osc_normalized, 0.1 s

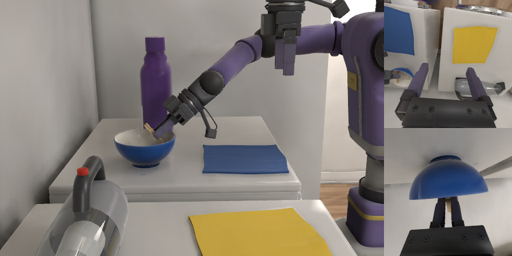R 578 20 78, 74 25 -62, -32 95 0, 9. L 328 277 271, 0 0 -100, 0 100 0, 68. Camera 488 1072 381, 1 -96 -27, -100 0 -2

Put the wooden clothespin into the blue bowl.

[0.019, 0.007, -0.039, 0.000, 0.000, 0.000, 0.99, 0.000, 0.000, 0.000, 0.000, 0.000, 0.000, -1.00]
